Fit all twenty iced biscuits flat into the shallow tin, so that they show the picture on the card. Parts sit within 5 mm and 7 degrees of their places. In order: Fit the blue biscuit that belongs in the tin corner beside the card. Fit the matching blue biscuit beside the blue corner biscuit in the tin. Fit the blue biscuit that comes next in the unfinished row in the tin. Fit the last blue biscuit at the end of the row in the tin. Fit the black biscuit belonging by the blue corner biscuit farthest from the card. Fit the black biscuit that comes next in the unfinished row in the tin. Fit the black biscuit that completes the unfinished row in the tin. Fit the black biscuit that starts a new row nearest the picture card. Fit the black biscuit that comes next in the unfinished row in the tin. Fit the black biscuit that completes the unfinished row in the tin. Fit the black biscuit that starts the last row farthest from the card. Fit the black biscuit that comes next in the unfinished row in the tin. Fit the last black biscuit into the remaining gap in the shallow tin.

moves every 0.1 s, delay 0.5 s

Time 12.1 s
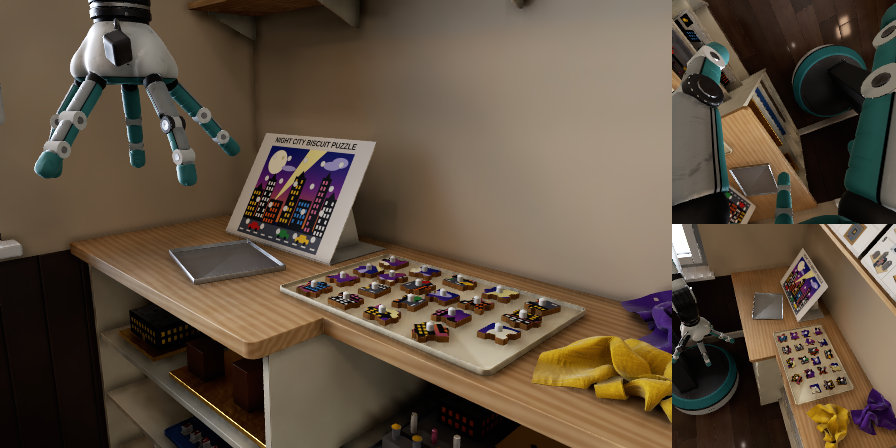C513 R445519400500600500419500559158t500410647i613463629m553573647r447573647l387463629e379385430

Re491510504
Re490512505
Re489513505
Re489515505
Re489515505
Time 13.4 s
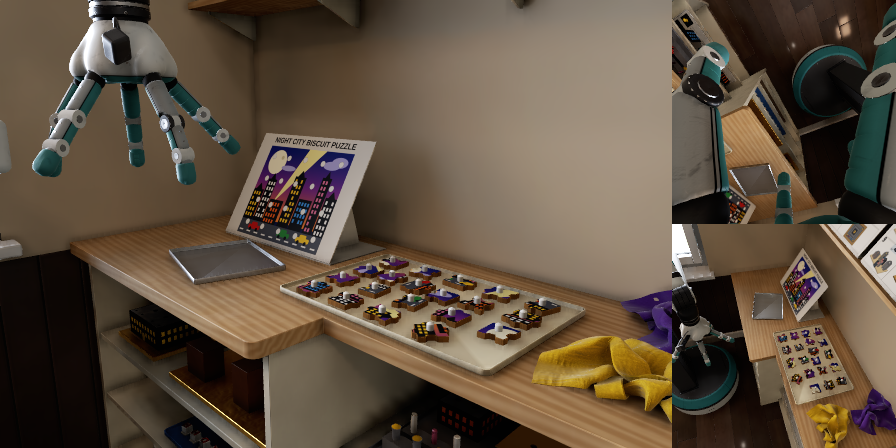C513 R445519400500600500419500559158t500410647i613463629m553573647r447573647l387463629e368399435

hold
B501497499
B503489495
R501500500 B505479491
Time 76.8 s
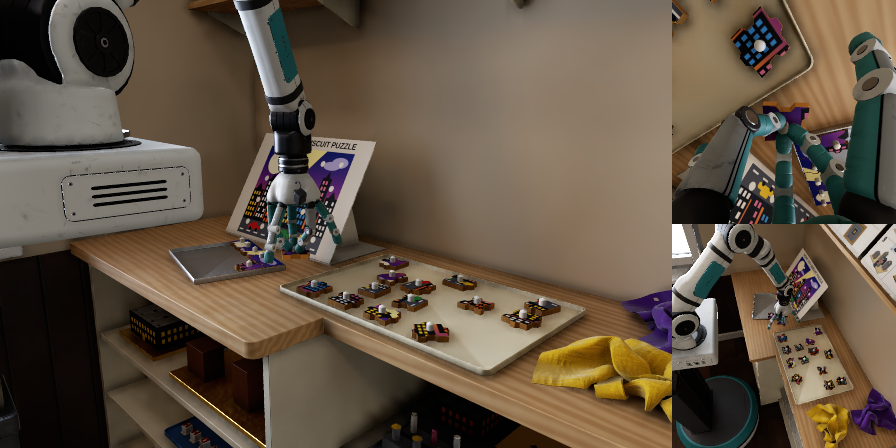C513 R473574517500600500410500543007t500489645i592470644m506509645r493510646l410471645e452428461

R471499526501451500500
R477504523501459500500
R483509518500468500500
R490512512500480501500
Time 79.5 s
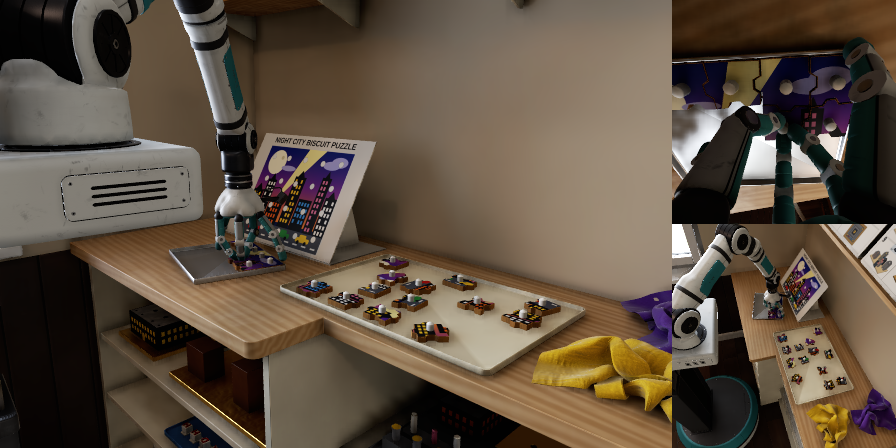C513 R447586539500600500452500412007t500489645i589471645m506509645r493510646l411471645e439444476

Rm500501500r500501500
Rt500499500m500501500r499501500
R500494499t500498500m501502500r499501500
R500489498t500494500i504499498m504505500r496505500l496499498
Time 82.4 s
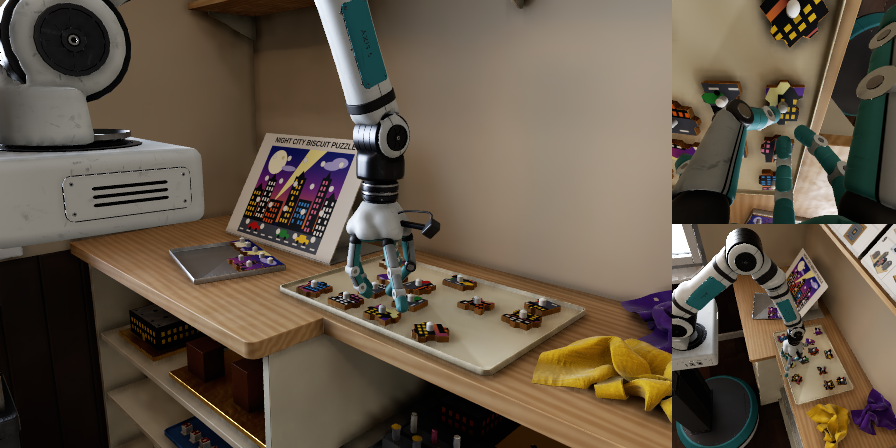C513 R519579466500600500400500508025t500480647i612464630m512516647r488516646l391464632e480426437

R500499499
R501502499l497499498
R501506499t500502500i501499499m499499500r501499500l496499497
R501510499t500503499m499498499r501499499l497499497
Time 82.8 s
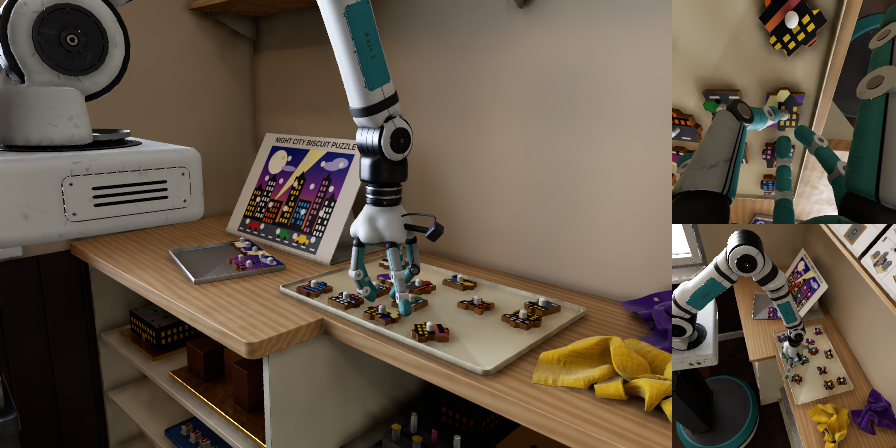C513 R519580465500600500400500508025t500480647i612464630m512516647r488516646l391464633e481427437

R501512499t500506497i499500501m497496498r503496498l501500500
R501509499t500502500i501500499m498498500r501498500l499500499
R501504499t500503501m498497501r503496501
Rm498498501r501498501
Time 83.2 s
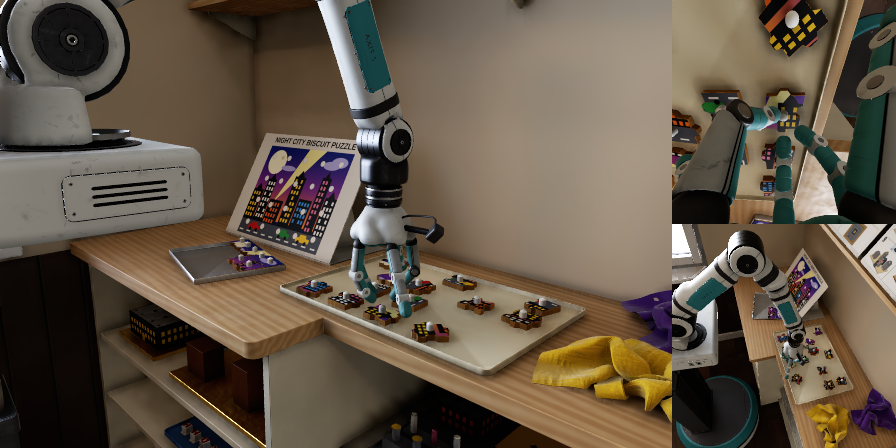C513 R519581465500600500400500508024t500480647i612464630m512516647r488516646l389464631e482428438

Rt500504500m497496500r503497500l497499497
Rt500504500m497496500r503496500
Rt500504498i501500499m498497498r502497498
R499495499t500507496i498501501m496494496r504494496l501500501
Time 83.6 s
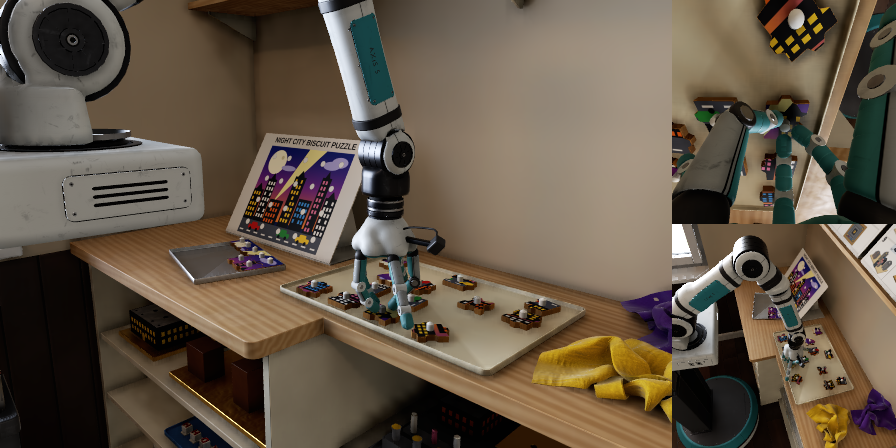C513 R520585465500600500400500508017t500484646i611464630m510513646r490513646l390464632e484431439

R499491499t500510493i495502504m494492494r506493494l504501504
R497485501500499500500i494502505l507502505
R494480505500498500500i495501504l507502506
R487479513500494500500l506502505
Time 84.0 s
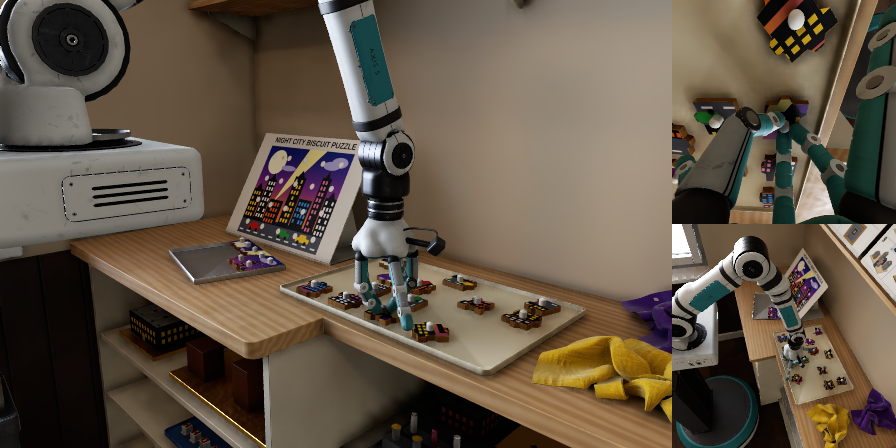C513 R520585465500600500400500508010t500488647i611464631m507510647r492511647l389464631e484431439

R479482522500490500500i498500501l506502504
R469489533500485500500l504501503
R462494541500482500500
R459497545500481501500t500509495i497501502
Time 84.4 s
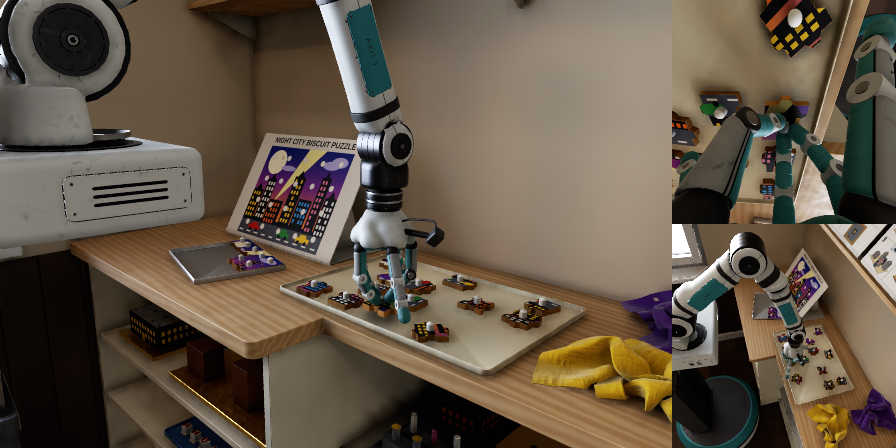C513 R518579466500600500400500507007t500489645i602467639m507510646r493510645l396466637e480427438

R459498547500480501500i496502502
R458498546501480500500
R456498545501480500500i497501502
R456499544501480501500i495501502
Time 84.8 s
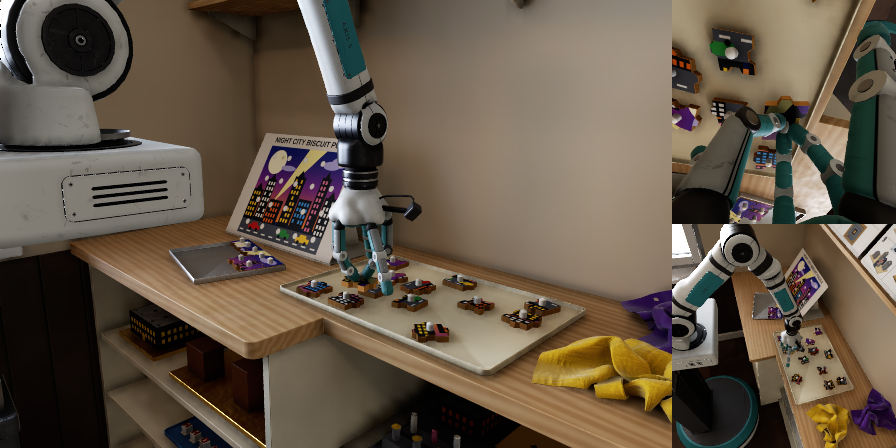C513 R506574480501600499401501486007t500489645i600467640m507509646r493510645l402468641e470423443

R457500544501480501500
R459500545501480501500
R459499547500480501500i497501501
R457499547500480500500
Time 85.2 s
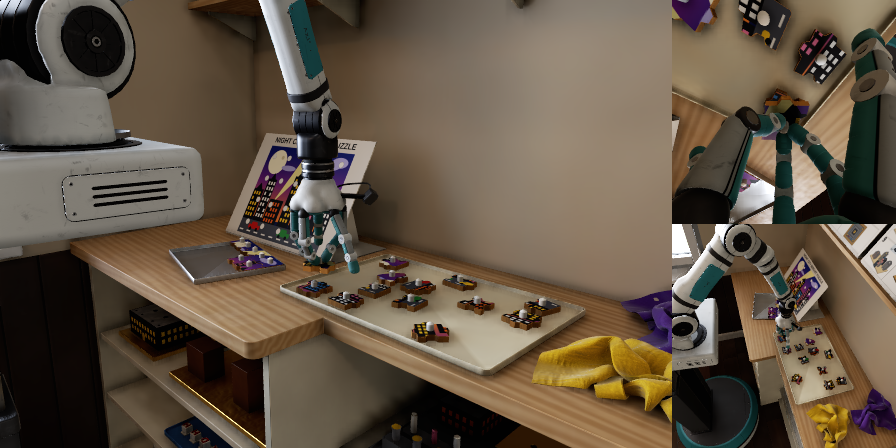C513 R487574501501600499410501457007t500489645i596469642m507509646r493510645l401468641e459425454

R456499545501480500500
R458499544501480501500
R461500542501481501500
R467504535501484501500
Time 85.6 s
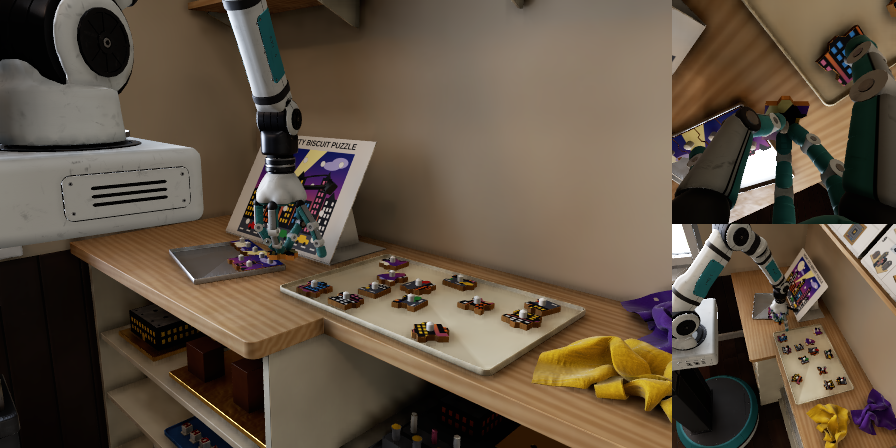C513 R465574524501600499430500429007t500489645i590470644m507509646r493510645l401468641e449429463

R473508527501488501500
R483512516501493500500
R492514507501497500500
R497511502
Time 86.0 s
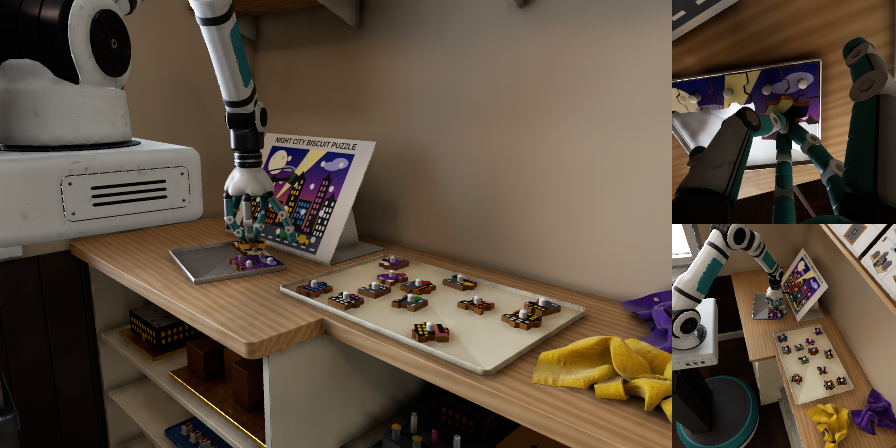C513 R449574541501600499451500413007t500489645i589471645m507509646r493510645l401468641e439437472

R499507500
R500503499
hold
hold
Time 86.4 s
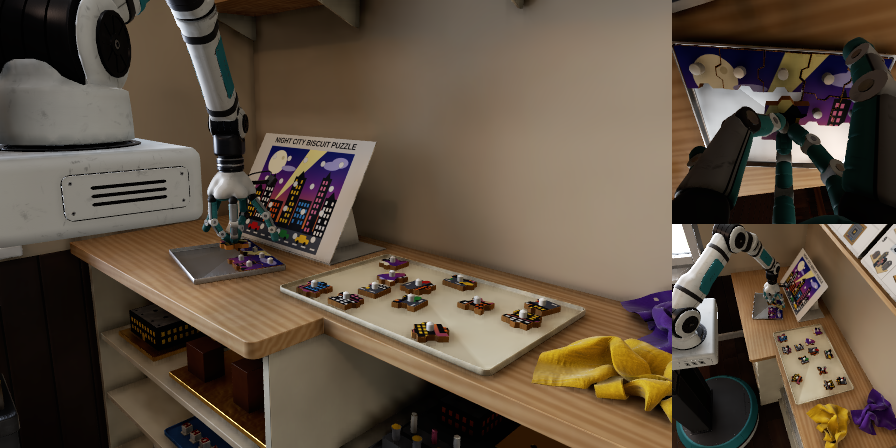C513 R441580549500600500463500407007t500489645i589471645m507510646r493510645l401468641e435445477

hold
R500499499500499500500
R500499499500497500500
R500499499500497500500
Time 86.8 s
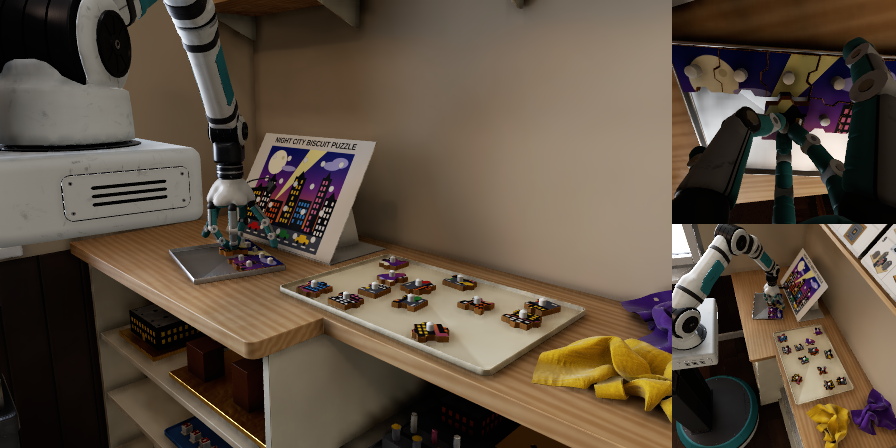C513 R441582550500600500462500407007t500489645i589471645m507510646r493510645l401468641e435447478

R500501499500498500500
R500503499
R499504498
R500503498
R501503499
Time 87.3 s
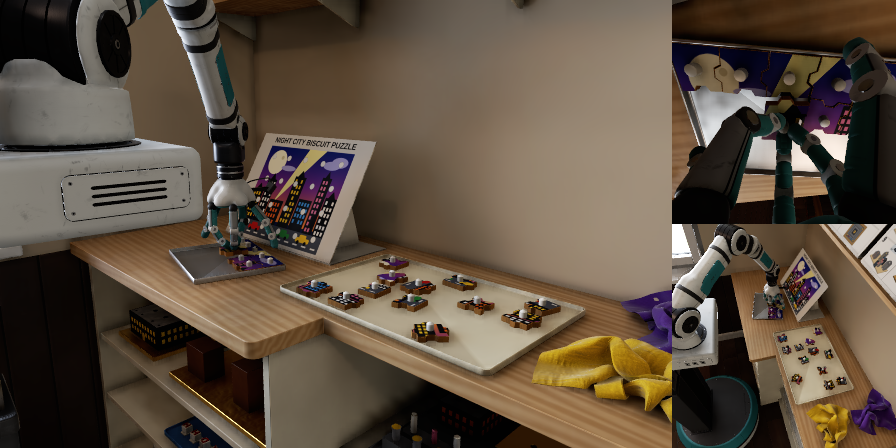C513 R441582550500600500465500406007t500489645i589471645m507510646r493510645l401468641e435447478

R501503500
R500502499
hold
hold
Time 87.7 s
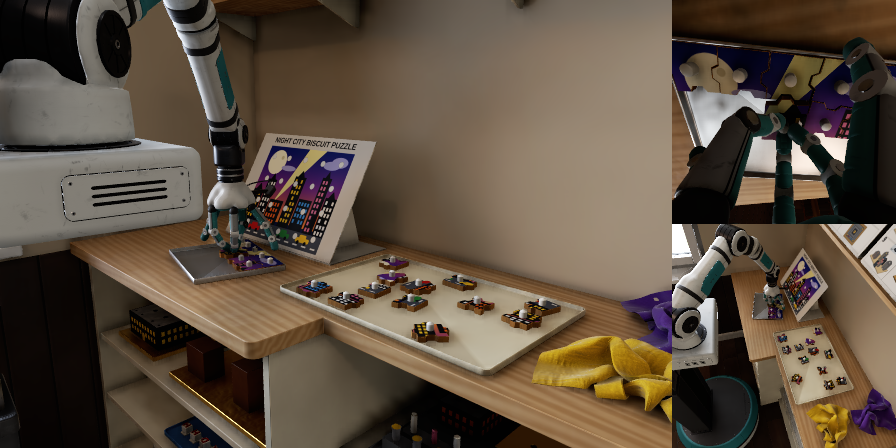C513 R441584549500600500466500406007t500489645i589471645m507510646r493510645l401468641e435448478

Rt500508496
R500499498t500504498m497496498r503497498
R501500498t500500499m500501500r500501500
Rt500500499
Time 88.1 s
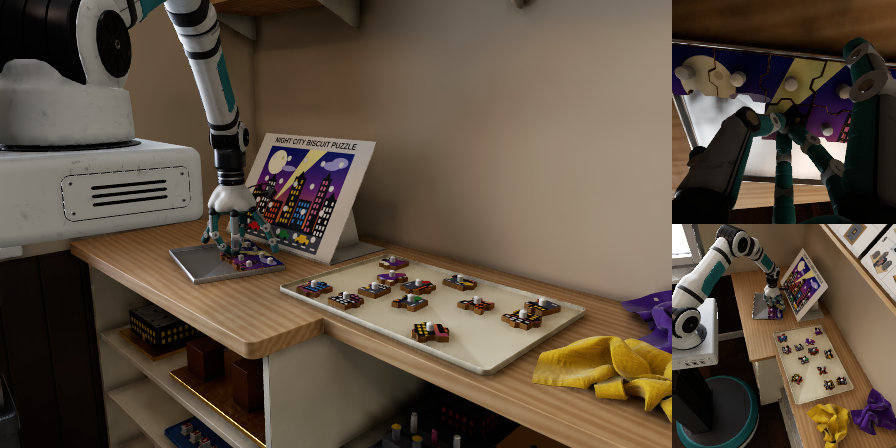C513 R441585550500600500466500406007t500489645i589471645m507510646r493510645l401468641e435449479

Rt500499500m501501500r500501500
R500499499t500499500r500501500
R500498499t500498500i502500499m501502500r499501500l499500499
R500494498t500494500i504499498m504505500r496504500l498499498
R500489498t500494501i512496494r496505500l494498496
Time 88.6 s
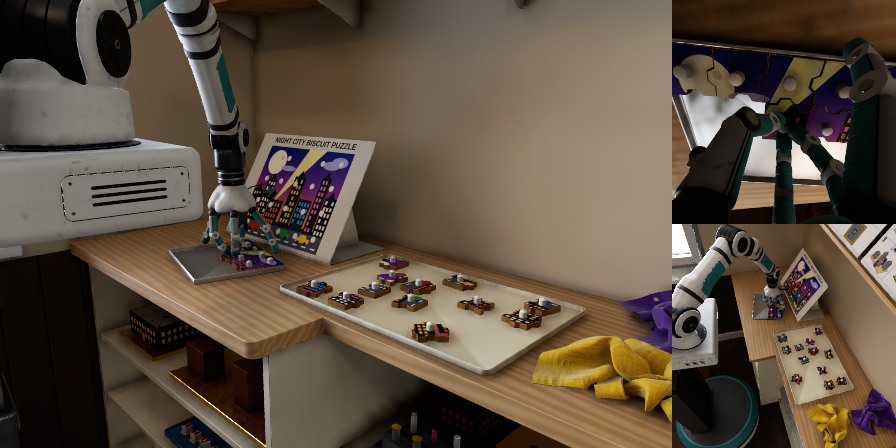C513 R441586550500600500466500406009t500488645i589471645m507510646r492511646l401468641e435449479

R502483496t500495501i513496492r497504500l488496491
R505479493500501500500i515495490r499502501
R511479482500504500500i512496491l493498494
R519481471500506500500t500499500l496499497
R530487461500508500500i505498495l494498494
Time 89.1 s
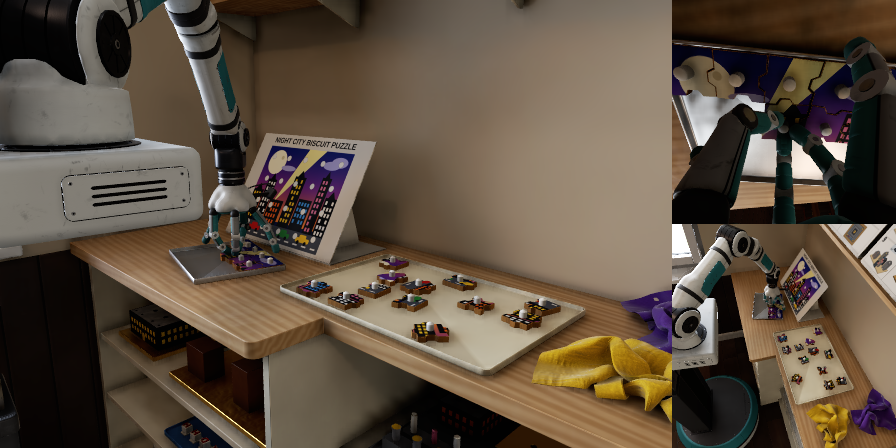C513 R441584549500600500466500406017t500484645i592470644m509513646r490513646l403468642e435448478

R539493456500510500500i503499497l493498493
R544498457500511500500
R547500461499511500500l496499496
R550499465499511500500
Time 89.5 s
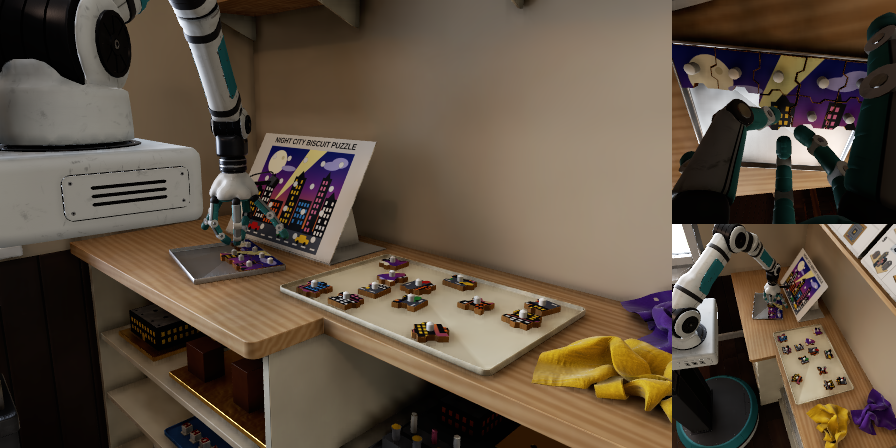C513 R445576544500600500462500407024t500480646i609465633m511516646r488516647l394465635e438438472

R552498469500511499500
R555499474500511499500
R557500479500511499500l494498494
R558500484499512500500
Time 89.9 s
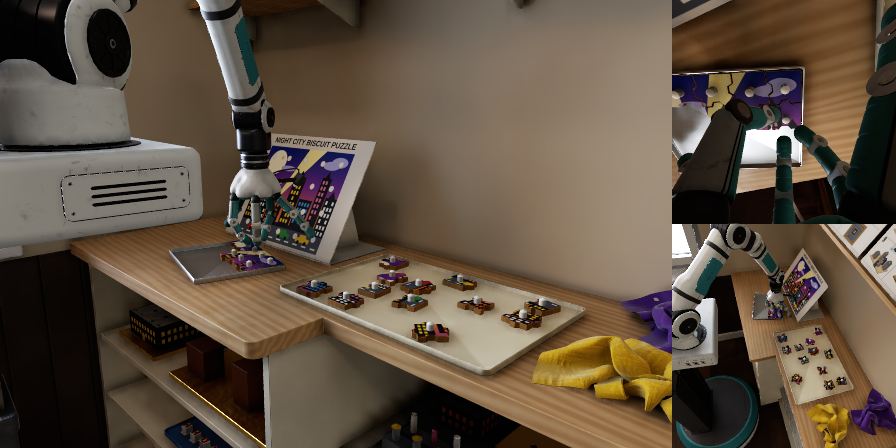C513 R463574526500600501449500414024t500480646i612463629m512516646r488516647l391465633e448431464

R558500488499512500500l496499496
R559502493500511499500l496499496
R559505497500510499500
R552507500500509499500l496499496
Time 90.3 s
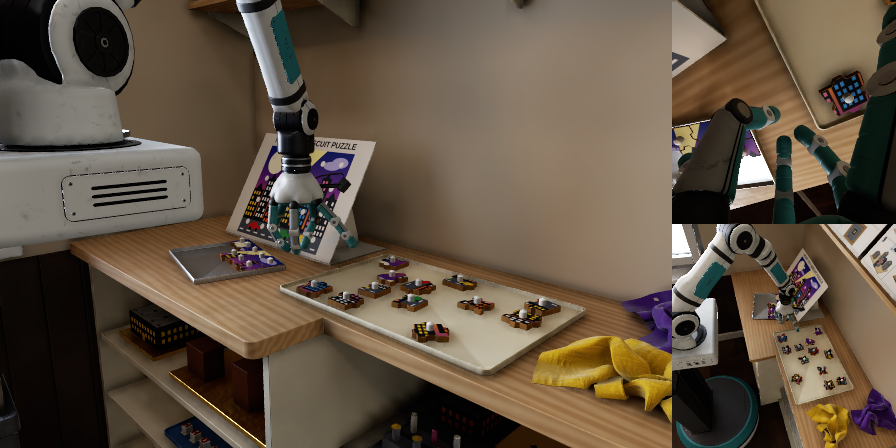C513 R486574515500600500435500424024t500480646i612463629m512516646r488516647l392465633e461430459

R541509501500507499500
R524508501500504499500
R510505500
R503502500
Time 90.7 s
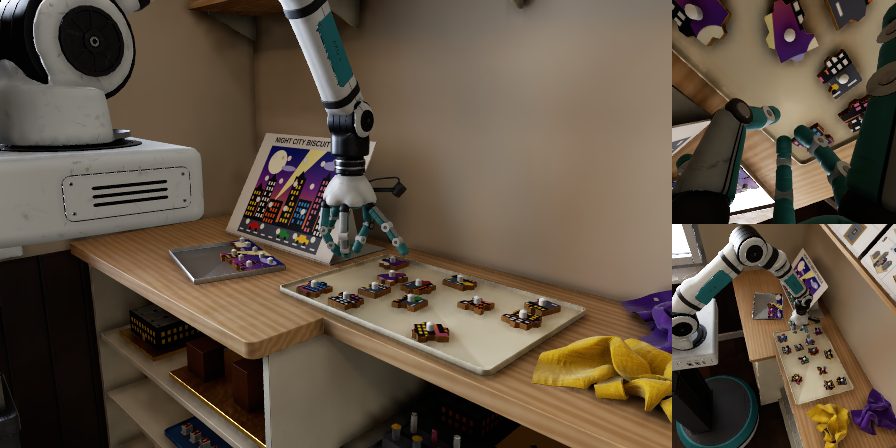C513 R513575511500600500423500437024t500480646i612463629m512516646r488516647l391465632e474438457

hold
hold
hold
R500501498
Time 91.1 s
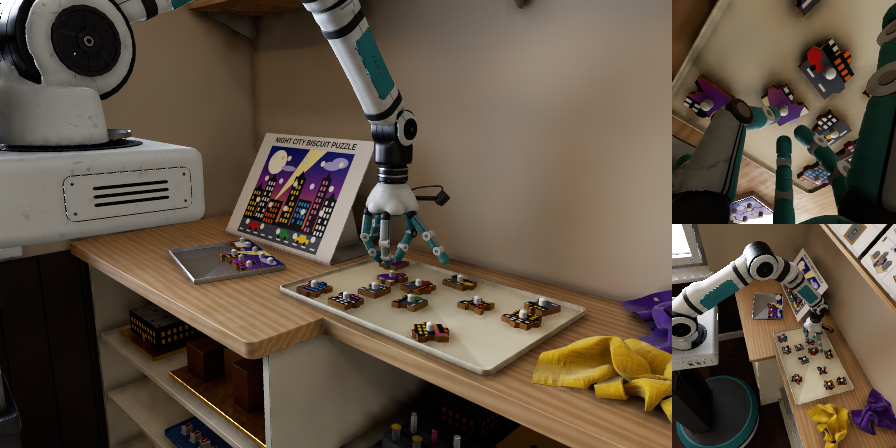C513 R528579512500600499417500444024t500480646i612463629m512516646r488516647l390465632e480445457

R499505498t500501500m499499500r501499500l497499497
R499510498t500502499m499499499r501498499
R500513498t500505498i497501503m497496498r503496498l499499499
R500511498t500502500i501500500m499498500r502498500l497499497
R500505499t500504501m498498501r502497501
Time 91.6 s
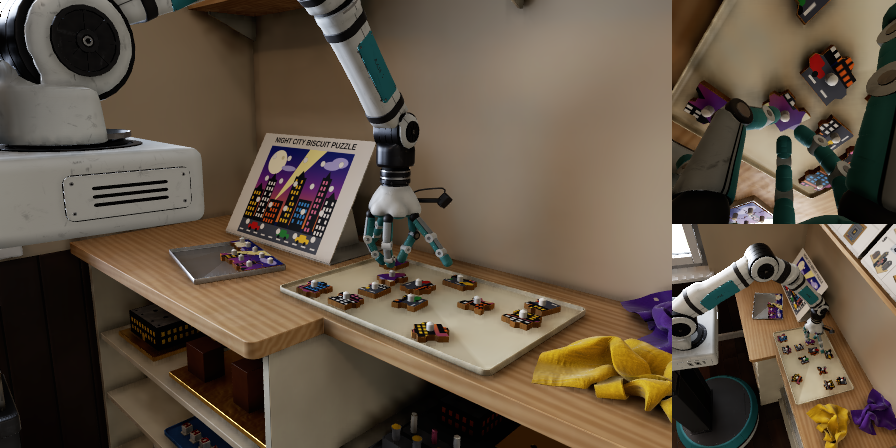C513 R528580512500600500417500444024t500480646i612463629m512516646r488516647l390465632e480445458

Rt500502501m499498501r502497501
Rt500504501m498497501r503496500l497499497
Rt500504500m497496500r503496499
Rt500501499m499499499r501498499
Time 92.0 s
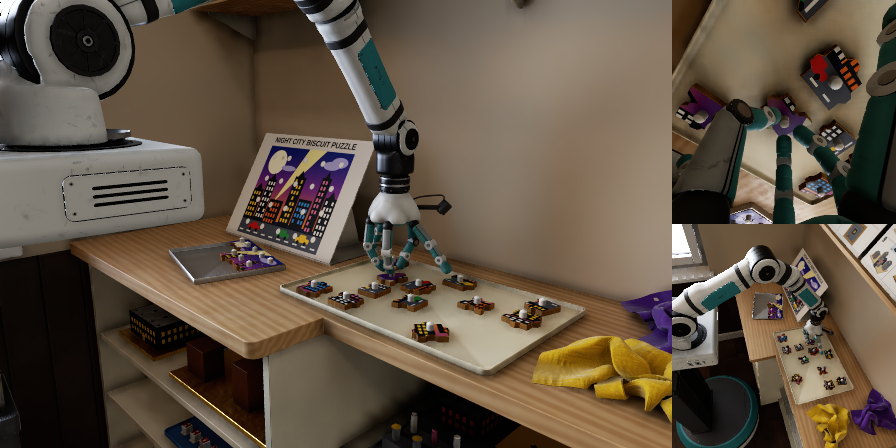C513 R528585512500600499417500444019t500483645i611464630m510514645r490514646l391465632e481449459

R500495498t500505497i500500499m497496497r503495497l498499498
R499490498t500508495i497501503m495494495r505493495l502500502
R497484499501502500500t500510495i494502505m495493496r506493495l505502504
R494480501500506500500i494502505l507502506
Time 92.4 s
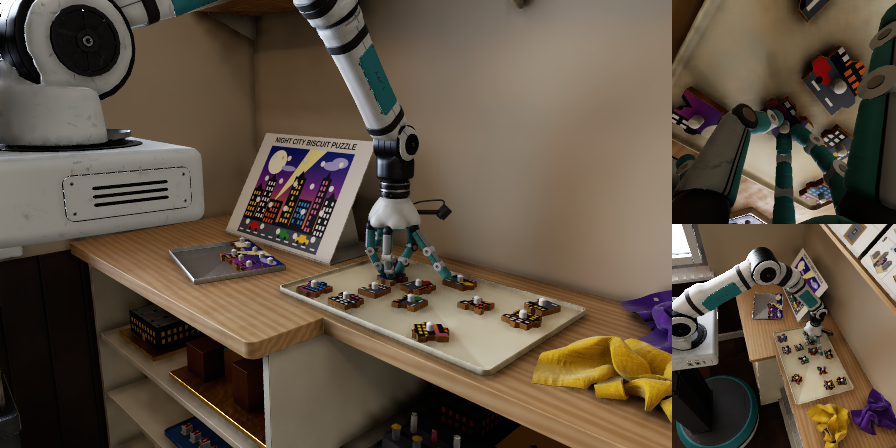C513 R528585512500600500417500444012t500486647i612464630m509512647r492511647l390464632e481449459

R482480503500515500500i494502505r506493495l506502504
R470483506500525500500i494502505m495493495l503501502
R460488509500534500500t500509495r506492495l502501501
R456493511500539501500m494492495l505502503
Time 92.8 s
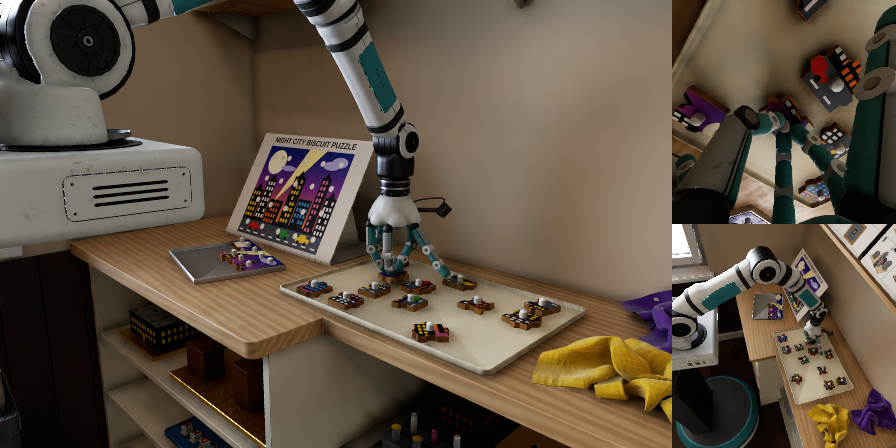C513 R528582512500600500417500445008t500488645i608465634m507510646r493509646l393465634e480446458

R454496513500542501500t500510494m495493495l506502504
R454498515500542500500l506502504
R455499516500542500500
R456499518500542501500
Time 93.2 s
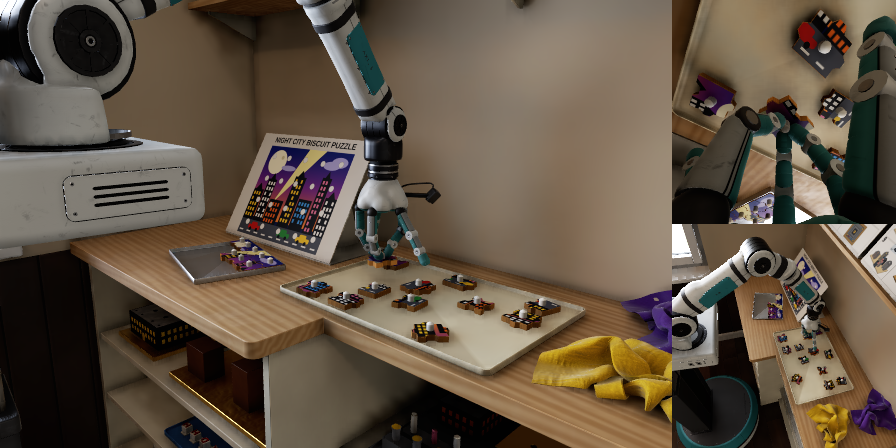C513 R518575514501600500405501470007t500489646i601467639m507510646r494509646l399467639e473438458

R457500519500543501500
R458499520500543500500
R458497522500542500500
R459497523501542500500
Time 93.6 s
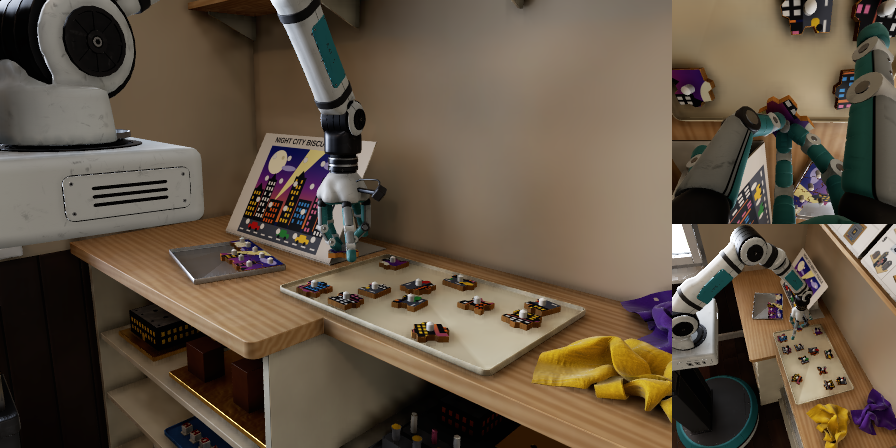C513 R496574521501600500408501539007t500489646i600468640m507510646r494509646l406469643e463435462

R460498523501542500500
R460498523501542501500
R460499524500543501500
R461499525500543500500
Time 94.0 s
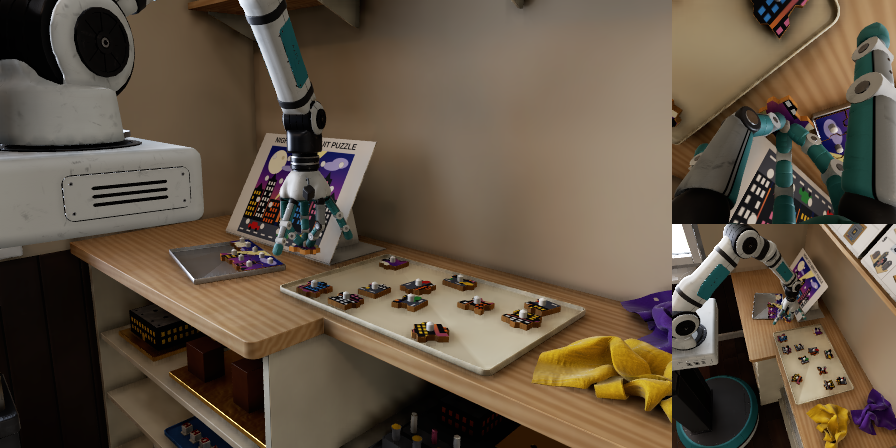C513 R479574529500600499444501583007t500489646i600468640m507510646r494509646l406470644e453435467

R462498527501542500500
R462498529501542500500
R464501528501540501500
R469507524501534501500
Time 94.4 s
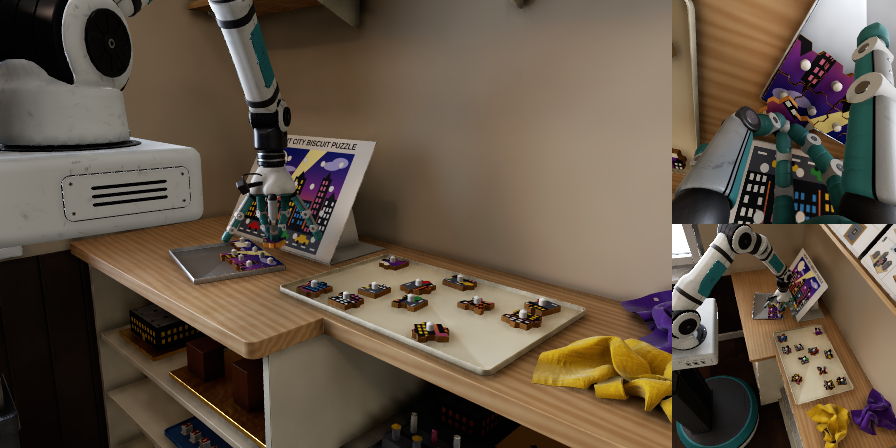C513 R461574540500600500504500600007t500489646i600468640m507510646r494509646l406470644e444438471

R478511518500525500500
R487514510500515500500
R494513503501507500500
R498509499
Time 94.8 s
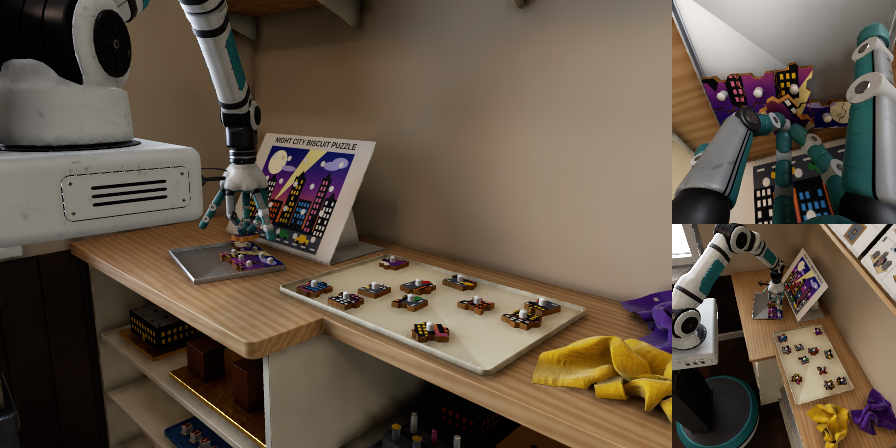C513 R444574553500600499563500577007t500489646i600468640m507510646r494508646l406470644e435445477

R500505498
hold
hold
hold
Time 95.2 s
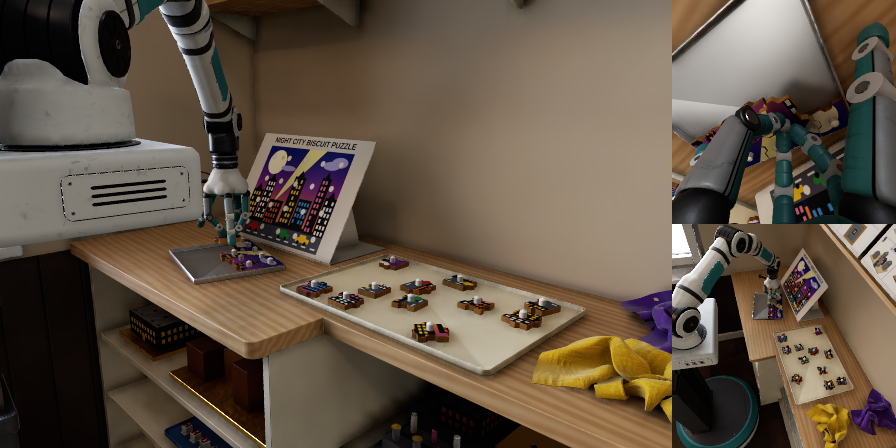C513 R435580560500600499585500553007t500489646i600468640m507510646r494508646l406470644e432453481

R501499498
R502499498500502500500
R502499498500503500500
R500501498
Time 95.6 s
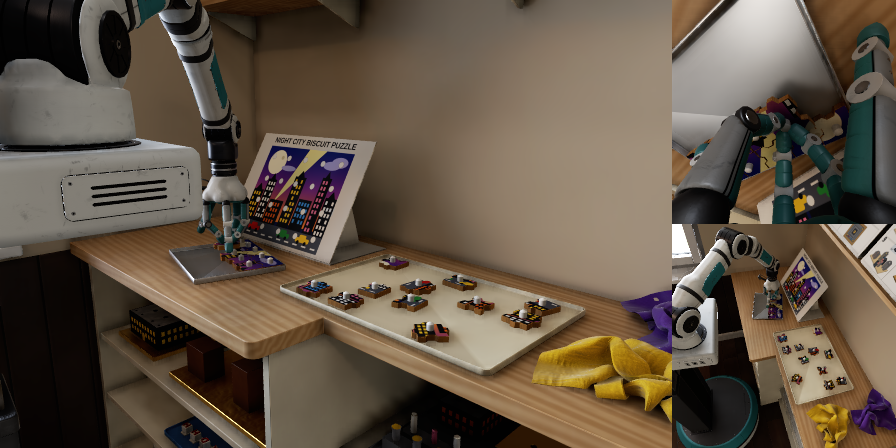C513 R435582560500600500585500552007t500489646i600468640m507510646r494508646l406470644e432453481

R499503499
R499504499
R500505498
R501505498
R501504498
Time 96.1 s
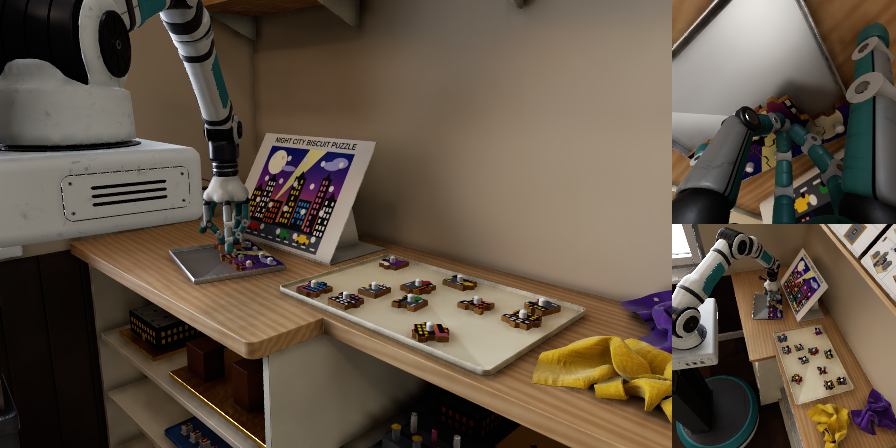C513 R436583559500600500587500550007t500489646i600468640m507510646r494508646l406470644e432454481

hold
hold
Rt500509495r506494495
Rt500504498m498496498r503497498
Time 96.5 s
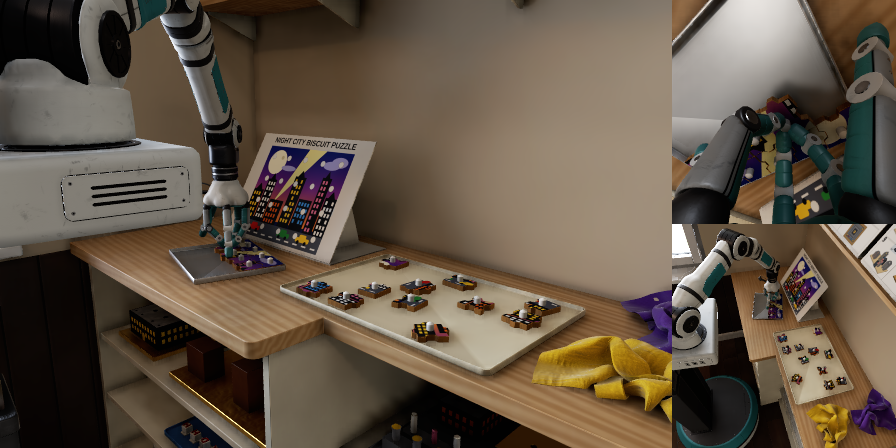C513 R436585559500600499587500550007t500489646i600468640m507510646r494508646l406470644e432455482

R500498499501499500500t500499500m500499500r499500500
Rm500501500
R500499499m500501500r499501500
Rt500500499
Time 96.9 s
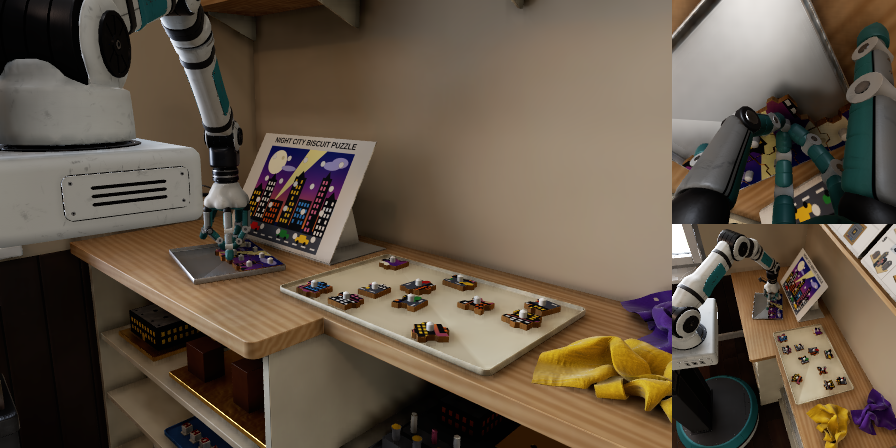C513 R436586559500600500587500550007t500489646i600468640m507510646r494508646l406470644e432456482

Rt500499499m501501499r499502499
R499494498t500494500i502499499m504505500r497505500l498499499
R499489497t500493501i507498494m504506500r496506501l490497493
R502484495500498500500t500495501i506498495m503504501r496506501l490497493
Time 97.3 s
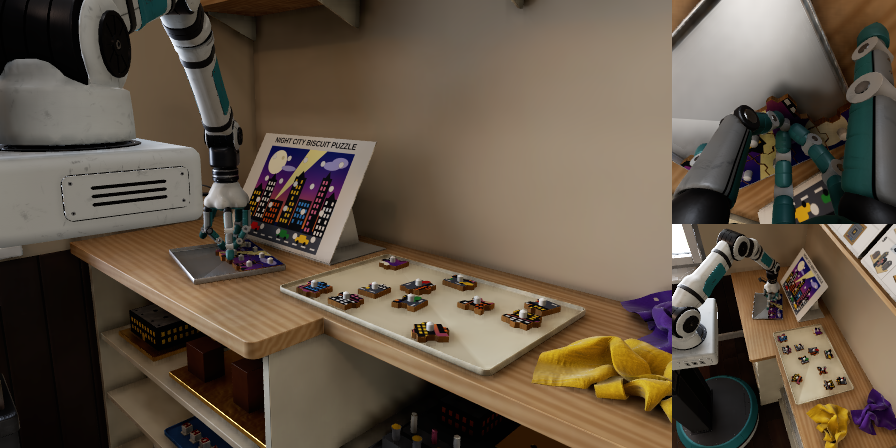C513 R436586559500600500586500551010t500487646i600468640m508511646r493509646l406470644e432455482

R506481490499494500500l490497493
R514479478500486500500i511497491l489496491
R523482464500476500500l491497492
R534488455500467500500
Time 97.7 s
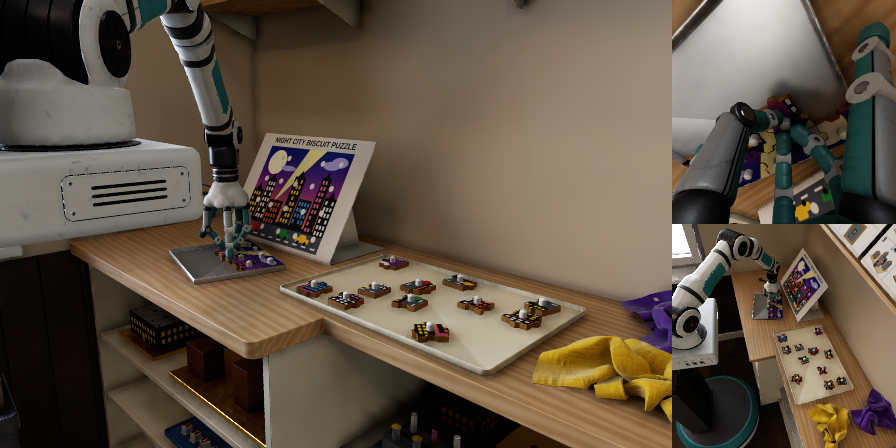C513 R436584559500600501586500551019t500482646i601467639m511515646r490513646l404469642e432454481

R540493451500461500500
R543496455499460500500
R543496462499460500500
R544498468499459500500
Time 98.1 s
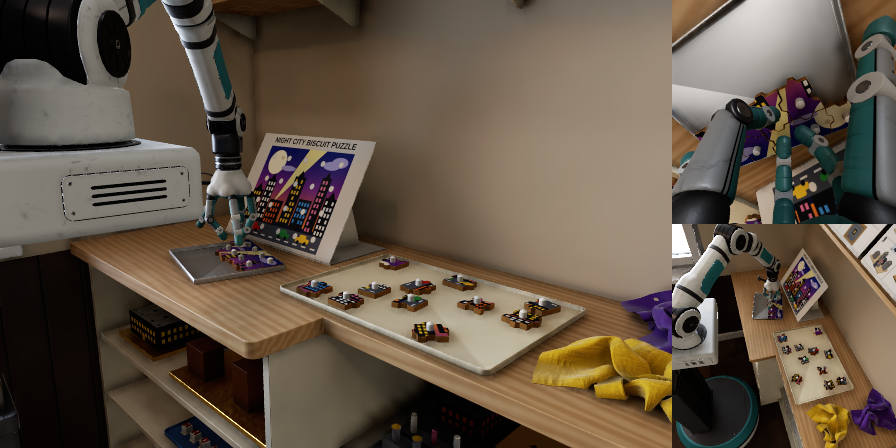C513 R442576550500600500573500568025t500480646i609465633m512516647r488516646l391465632e435443475

R545499474500459499500
R546500479500460499500
R548500486500460499500
R550499492500460499500
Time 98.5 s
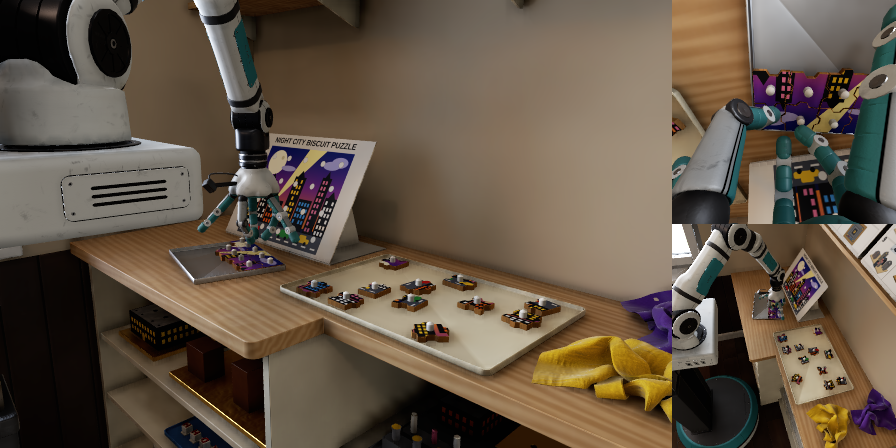C513 R461574531499600500522500598025t500480646i613464630m512516647r488516646l388464629e445433467

R551499498499459500500
R553499505499459500500
R556500510500458499500
R560502515501457499500
